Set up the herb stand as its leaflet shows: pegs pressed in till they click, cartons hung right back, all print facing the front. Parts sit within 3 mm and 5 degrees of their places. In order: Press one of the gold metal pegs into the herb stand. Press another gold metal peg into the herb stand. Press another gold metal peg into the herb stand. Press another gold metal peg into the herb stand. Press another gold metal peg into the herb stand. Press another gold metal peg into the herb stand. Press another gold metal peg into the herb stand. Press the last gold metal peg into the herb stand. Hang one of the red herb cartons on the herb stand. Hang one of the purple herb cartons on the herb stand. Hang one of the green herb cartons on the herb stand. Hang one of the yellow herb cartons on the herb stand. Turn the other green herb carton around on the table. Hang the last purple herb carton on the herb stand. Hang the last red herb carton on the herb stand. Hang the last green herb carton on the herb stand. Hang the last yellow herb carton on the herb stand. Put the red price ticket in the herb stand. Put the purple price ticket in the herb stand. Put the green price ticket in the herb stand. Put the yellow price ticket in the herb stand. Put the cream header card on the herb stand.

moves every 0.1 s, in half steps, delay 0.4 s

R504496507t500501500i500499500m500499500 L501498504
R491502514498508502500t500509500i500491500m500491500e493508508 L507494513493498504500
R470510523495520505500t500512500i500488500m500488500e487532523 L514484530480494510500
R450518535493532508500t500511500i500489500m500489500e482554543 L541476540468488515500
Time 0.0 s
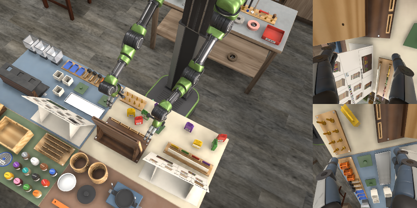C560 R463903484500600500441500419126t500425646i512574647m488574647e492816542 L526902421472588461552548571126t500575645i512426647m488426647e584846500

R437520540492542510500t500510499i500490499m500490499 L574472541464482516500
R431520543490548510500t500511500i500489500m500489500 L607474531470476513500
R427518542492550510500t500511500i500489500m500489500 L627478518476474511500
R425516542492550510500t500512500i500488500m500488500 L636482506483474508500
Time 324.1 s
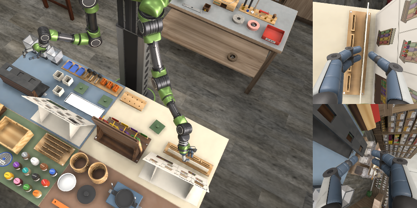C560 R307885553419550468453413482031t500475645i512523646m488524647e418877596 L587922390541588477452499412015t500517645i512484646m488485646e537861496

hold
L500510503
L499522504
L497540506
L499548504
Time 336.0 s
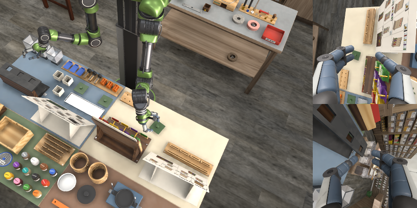C560 R307885553419550468453413482031t500475645i512523646m488524647e418877596 L527853415553585498457524413050t500534645i512467646m488467646e509862492

L511498506
hold
hold
hold
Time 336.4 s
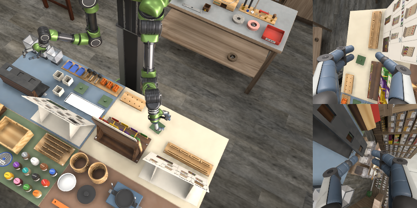C560 R307885553419550468453413482031t500475645i512523646m488524647e418877596 L542854418552585501457528414050t500534645i512467646m488467646e517863494

hold
hold
L500498503
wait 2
L472512511497512500500t500495500i500505500m500505500
L443526522494526503500
L412536533494540506500i500505500m500505500
L396536542496546507500t500495500i500505500m500505500
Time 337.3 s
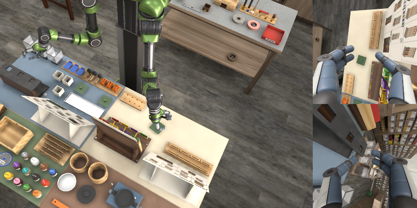C560 R307885553419550468453413482031t500475645i512523646m488524647e418877596 L542854418552585502457528414050t500534645i512467646m488467646e517863493

L389534549497550508500i500505500m500505500
L389532552500552508500t500498500i500502500m500502500
L389530552501552510500t500494499i500505499m500505499
L392528552501552510500t500498500i500501500m500501500
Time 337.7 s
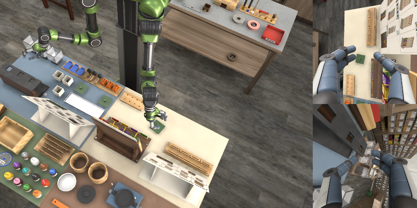C560 R307885553419550468453413482031t500475645i512523646m488524647e418877596 L533858421550586493445525420041t500529645i512472646m488472646e515866499

L392528552501552510500t500495499i500504499m500504499
L393530551501552510500t500502501i500499501m500499501
L390532551500552511500
L389536552497552511500
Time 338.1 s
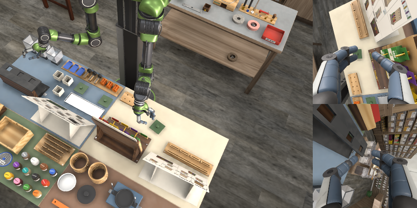C560 R307885553419550468453413482031t500475645i512523646m488524647e418877596 L515863428543588479424522438031t500524645i512476646m488477646e512871510

L386538555497552511500t500501500
L385538556496552513500
L385540556496552513500
L385540556496552513500
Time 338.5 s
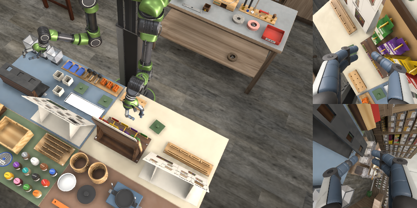C560 R307885553419550468453413482031t500475645i512523646m488524647e418877596 L497868435531590468409518462031t500524646i512476647m488476647e510874520

L386540552496552513500
L390538545496552513500
L398536530496552513500
L409534510494550511500
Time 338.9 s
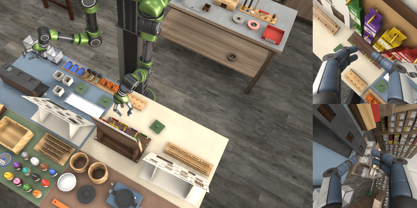C560 R307885553419550468453413482031t500475645i512523646m488524647e418877596 L478875443515590459401512489032t500525645i512476647m488476647e510876530

L425526483496540510500
L443520464497528508500
L465510464
L482506476
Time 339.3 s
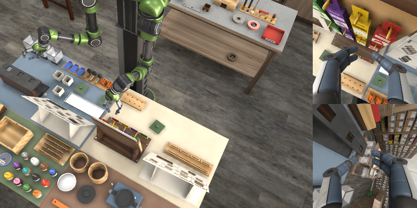C560 R307885553419550468453413482031t500475645i512523646m488524647e418877596 L460881449498589455402506517032t500525645i512476647m488476647e511876536

L495500489499502501500
hold
hold
hold
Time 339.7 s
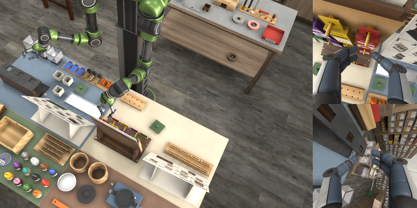C560 R307885553419550468453413482031t500475645i512523646m488524647e418877596 L451884445488588455405503531032t500525645i512476647m488476647e509876532

L501500501
hold
hold
L504500501
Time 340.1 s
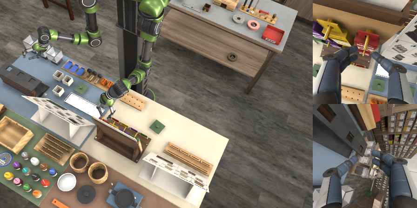C560 R307885553419550468453413482031t500475645i512523646m488524647e418877596 L450884443487588454405503532032t500525645i512476647m488476647e509876531

L504502499
L503502494
L499502493
L496502490
L495502489
hold
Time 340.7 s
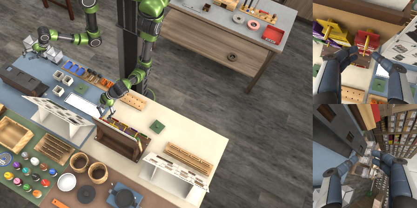C560 R307885553419550468453413482031t500475645i512523646m488524647e418877596 L451884443487588454405503532032t500525645i512476647m488476647e509876531

hold
hold
hold
L506496506
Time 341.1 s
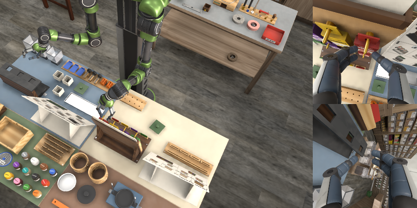C560 R307885553419550468453413482031t500475645i512523646m488524647e418877596 L450885441487588454405503532032t500525645i512476647m488476647e508876530

L510496513i500501499
L512494521
L514494523
L511496520i500499500
hold
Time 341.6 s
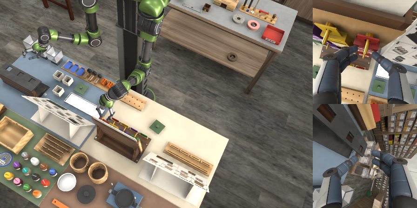C560 R307885553419550468453413482031t500475645i512523646m488524647e418877596 L450885441487588454405503532032t500525645i512476647m488476647e508876529

L504500507
hold
hold
L517492526
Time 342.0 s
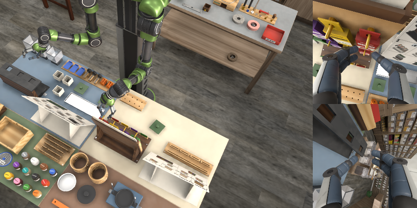C560 R307885553419550468453413482031t500475645i512523646m488524647e418877596 L451884444487588454405503532031t500525645i512477646m488476647e509876532

L533488543499502501500
L565490532493502504500
L588496501486502505500
L600504462482502507500
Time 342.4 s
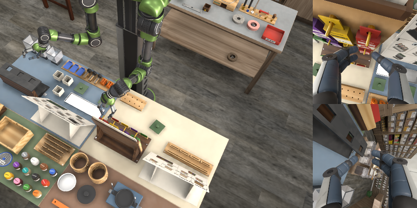C560 R307885553419550468453413482031t500475645i512523646m488524647e418877596 L452884445487588454405503532032t500525645i512476646m488476647e510876532

L593508438482504507500
L556510429486502505500
L518512432490502504500
L495508452
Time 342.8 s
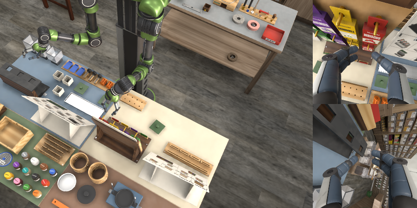C560 R307885553419550468453413482031t500475645i512523646m488524647e418877596 L459883449486586452406503533032t500525645i512476646m488476647e513877539

L490504473
hold
hold
hold
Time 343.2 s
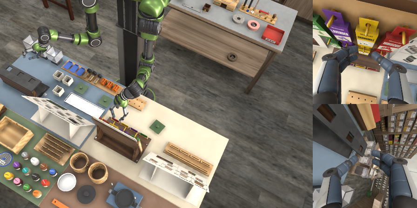C560 R307885553419550468453413482031t500475645i512523646m488524647e417877596 L470884439482582445406502534032t500525645i512476646m488476647e514877539

hold
hold
hold
hold
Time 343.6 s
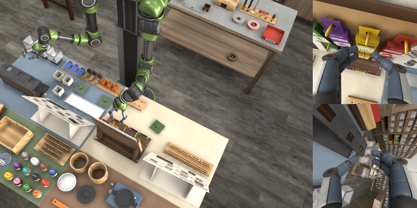C560 R307885553419550468453413482031t500475645i512523646m488524647e418877596 L469885435481581444406502535032t500525645i512476646m488476647e513877536

L500498500
L500500497
L497500494
L497500491
L496500490
L495500489
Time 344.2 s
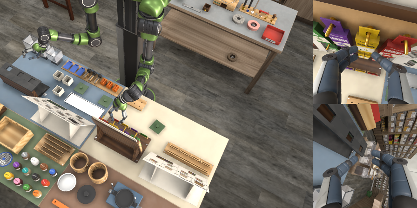C560 R307885553419550468453413482031t500475645i512523646m488524647e418877596 L469885435481581444406502535032t500525645i512476646m488476647e513877536

L495500489
L494500491
L497500494
hold
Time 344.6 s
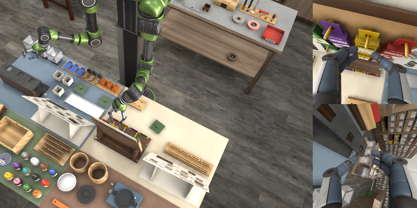C560 R307885553419550468453413482031t500475645i512523646m488524647e418877596 L468885434481581444406502535032t500525645i512476646m488476647e513876535

hold
hold
L504498507
L508496514
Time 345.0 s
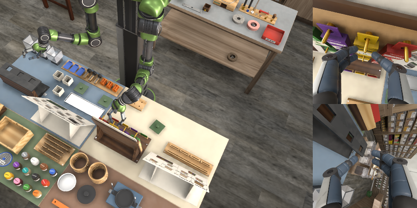C560 R307885553419550468453413482031t500475645i512523646m488524647e418877596 L467886432481581444406502535032t500525645i512476646m488476647e512876533

L511496520
L514496523
L512496519
hold
L504498507
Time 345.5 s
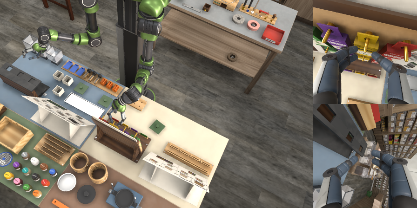C560 R307885553419550468453413482031t500475645i512523646m488524647e418877596 L467885433481581444406502535032t500525645i512476646m488476647e513876534

hold
hold
hold
hold
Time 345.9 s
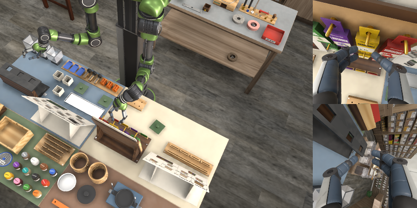C560 R307885553419550468453413482031t500475645i512523646m488524647e418877596 L469885436481581444406502535032t500525645i512476646m488476647e513877537

L515494524t500509500i500492500m500492499
L529490544i500491500m500491499
L553498557m500492500
L573512558t500503500
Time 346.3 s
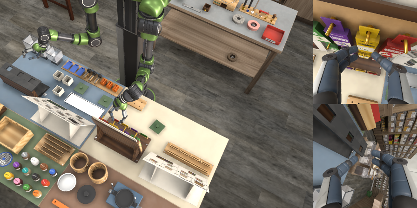C560 R307885553419550468453413482031t500475645i512523646m488524647e418877596 L469885436481581444406502535032t500525645i512476646m488476647e513877537

L591536545
L603554534
L609566526
L611570523
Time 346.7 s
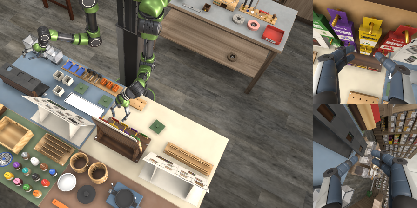C560 R307885553419550468453413482031t500475645i512523646m488524647e418877596 L473884442481581444406502535048t500533645i512468646m488468646e515877542

L613570524
L614570526500500497500
L611570526
L607568524
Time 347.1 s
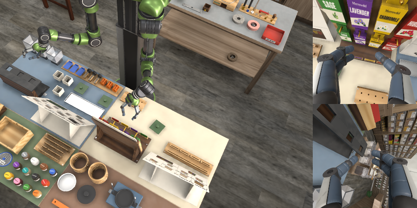C560 R307885553419550468453413482031t500475645i512523646m488524647e418877596 L489892447481581444406502535050t500534645i512467646m488467647e515876553

L594558523
L579548518
L552532513
hold
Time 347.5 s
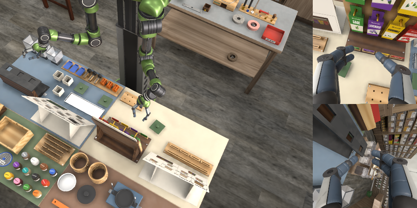C560 R307885553419550468453413482031t500475645i512523646m488524647e417877596 L507904451481581444406502535050t500534645i512467646m488467647e511876558

L511506503500498500500
hold
hold
hold
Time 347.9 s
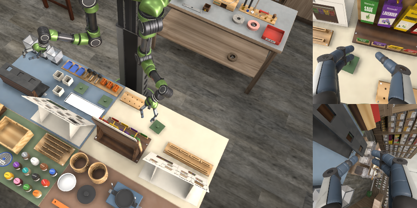C560 R307885553419550468453413482031t500475645i512523646m488524647e417877596 L518911454481581444406503535050t500534645i512467646m488467647e508876557

hold
hold
hold
L503500500
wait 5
